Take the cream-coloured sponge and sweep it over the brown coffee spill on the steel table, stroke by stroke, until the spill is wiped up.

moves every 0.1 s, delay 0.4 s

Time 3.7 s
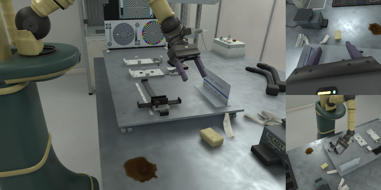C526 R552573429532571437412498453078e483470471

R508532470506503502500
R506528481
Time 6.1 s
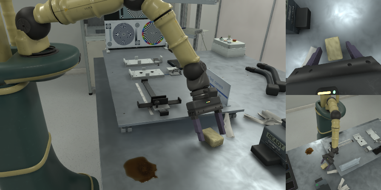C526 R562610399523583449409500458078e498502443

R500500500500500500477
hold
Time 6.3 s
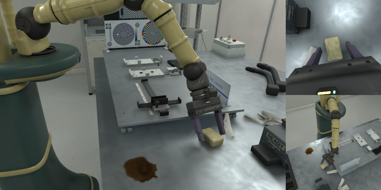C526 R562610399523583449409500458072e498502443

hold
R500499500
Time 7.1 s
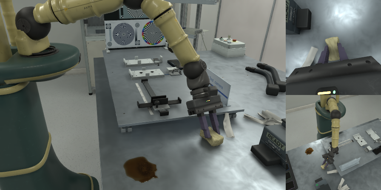C526 R561607399523583449409500458028e497499443

R469499479
R480500487500499500500e499496506
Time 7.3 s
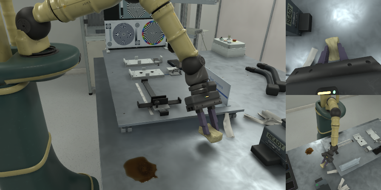C526 R559603397524583449410500457028e496496443

R487499491500499500500
R486502491e505506518
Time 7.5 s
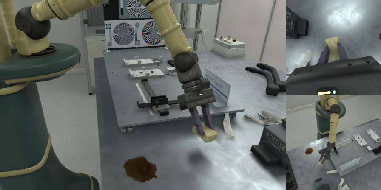C526 R551600392525583450411500455028e494490443

R486501491500499500500e511517538
R486499492500499501500e511522541
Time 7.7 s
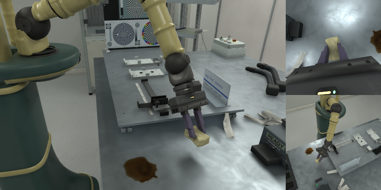C526 R545600388526583450411500454028e493488445

R485497490e508521532
R472499481500498500500e508526523
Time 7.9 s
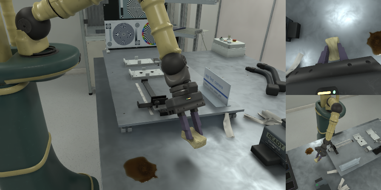C526 R542600386527583450412500453028e493487446

R461499472500497500500
R457498469499496499500
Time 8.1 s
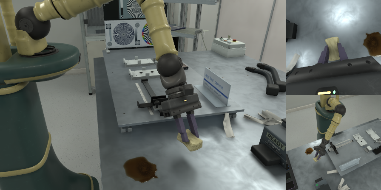C526 R539600384527583451412500452028e495491454

R455499469499496500500
R455500469500497500500
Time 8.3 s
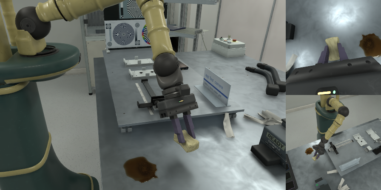C526 R533600380527583452413500451028e498498463

R455501469500497500500
R455502469500497500500
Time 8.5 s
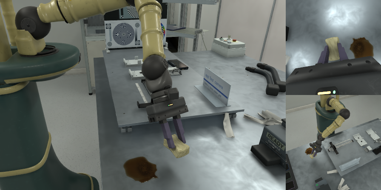C526 R526600375528583452414500449028e499500464

R458506472500497500500
R469516479500497500500
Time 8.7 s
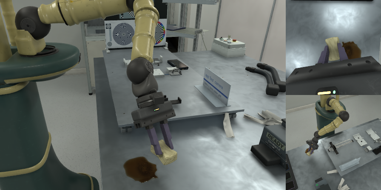C526 R516600368530583452415500447028e500505462

R480524487
R491523494
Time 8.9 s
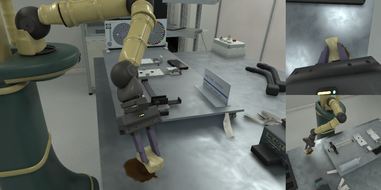C526 R507600361531583453417500445028e501509456

R497516498
R500508500
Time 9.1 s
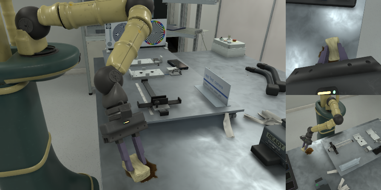C526 R498602356532583454418500443028e501512449

R500503501
R500501501
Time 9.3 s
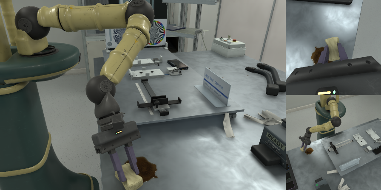C526 R495608353532583454418500442028e501520443

hold
R501501501
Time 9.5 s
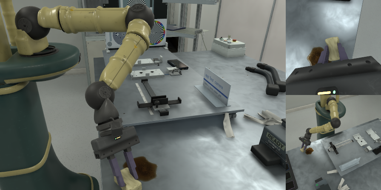C526 R494610353532583454418500442028e501522443

R505501504
R511501508
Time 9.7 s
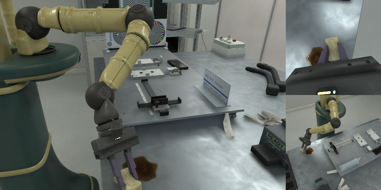C526 R494610353533583454418500442028e501522443

R519501513
R525500517
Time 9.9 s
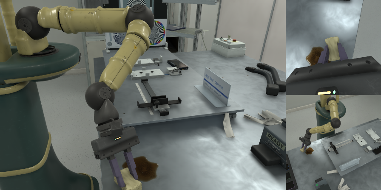C526 R494610353532583454418500442028e501522443

R528501520
R528501520
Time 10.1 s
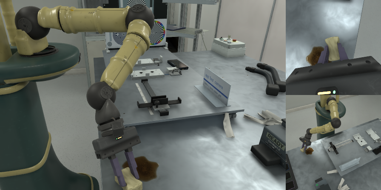C526 R496611355532583454418500442028e501522445

R528501520
R527501521
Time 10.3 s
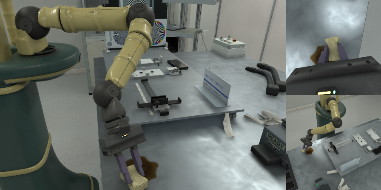C526 R501610358532583454418500442028e502520449

R521501523
R512501523
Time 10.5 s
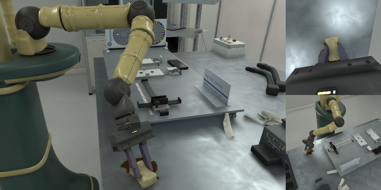C526 R507611362532583454418500442028e502519454

R494501515
R479501503
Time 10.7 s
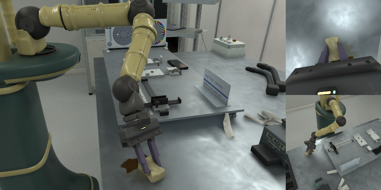C526 R513611367532583454418500442028e502517458

R471501491
R470501483
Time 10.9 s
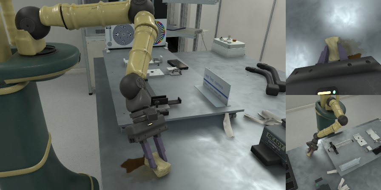C526 R516611372532583454418499442029e502516463

R470501480
R471501480
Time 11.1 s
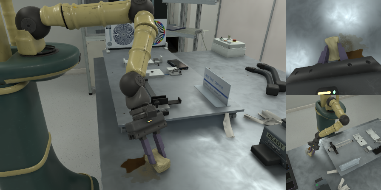C526 R513611373532583454418500442029e502516464

R470501480
R471501485
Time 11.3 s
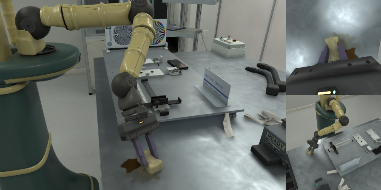C526 R506611370533583454418500442029e502519461

R477501501
R487501516
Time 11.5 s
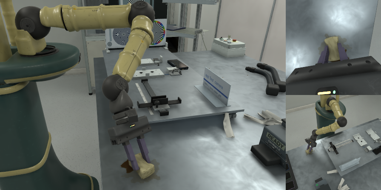C526 R501611367533583454418500442029e502520458

R503501522
R519501522
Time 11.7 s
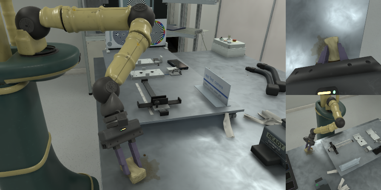C526 R494611362533583454418500442029e502523452

R526501521
R528501520
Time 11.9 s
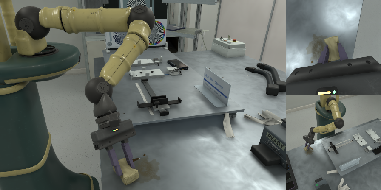C526 R491611365533582454418500442029e502523454

R529501520
R528501520
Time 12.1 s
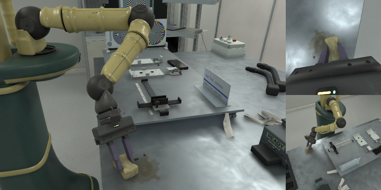C526 R495611370532582454418500442029e502522459

R528501520
R526501518
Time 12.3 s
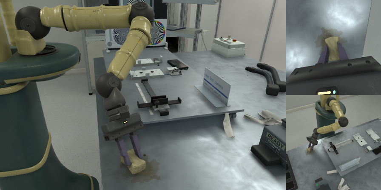C526 R500611374532583454418500442029e502520464

R521501514
R514501510
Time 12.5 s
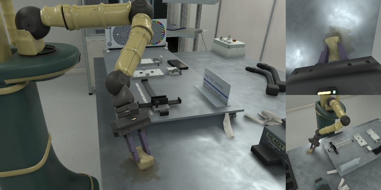C526 R506611378532583454418500442029e501518469

R507501505
hold
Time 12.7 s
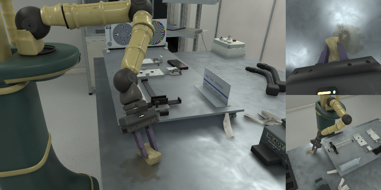C526 R510611381532583454418499442029e501517471

hold
R500499500500500500500
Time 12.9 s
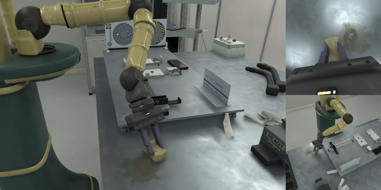C526 R514611384532583454418499442029e500515473

R500495500
R502490501
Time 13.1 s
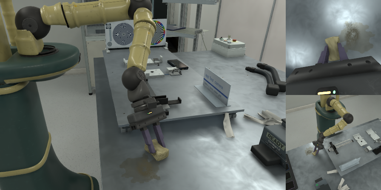C526 R515611385532583454418499442029e500514474

R508481502
R516475504501502500500
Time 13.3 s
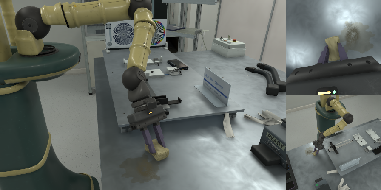C526 R515611385532583454418499442028e500514474

R528480509501503500500
R539490512500504500500
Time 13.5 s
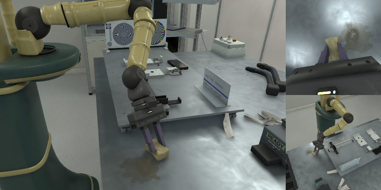C526 R515610385532583454418499442028e500514474

R545496514500505500500
R545498514500505500500
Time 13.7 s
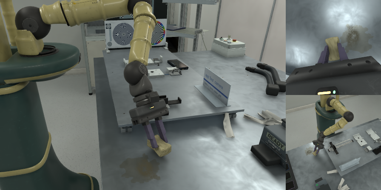C526 R518605385532583454418499443028e499509474

R544498513500505499500
R542498513500505499500e495485453
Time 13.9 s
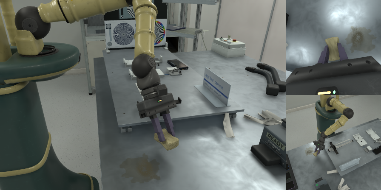C526 R525601388531583453417500445028e498501473

R541499513500504500500e498498460
R541502514501504500500e502511471
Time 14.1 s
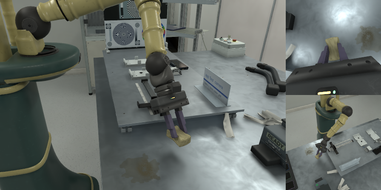C526 R535601391529583452414500448028e497496470

R534511512501504500500
R522521508
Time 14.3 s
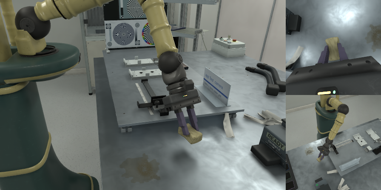C526 R544601394528583451412500452028e496491461

R511522504500501500500
R504516502
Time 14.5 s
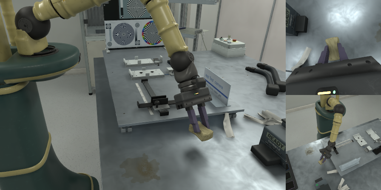C526 R553600397526583450411500454028e495490451

R501509501
hold
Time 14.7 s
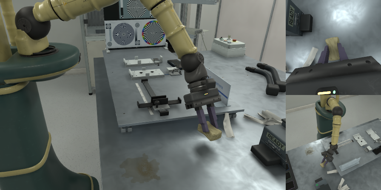C526 R560603399524583450410500457028e496494447

hold
R499500500500499500540
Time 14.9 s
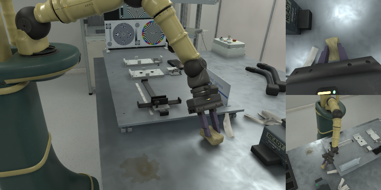C526 R562609400523583450409500458028e498501447

R500500500500500500540
R500500500500500500535
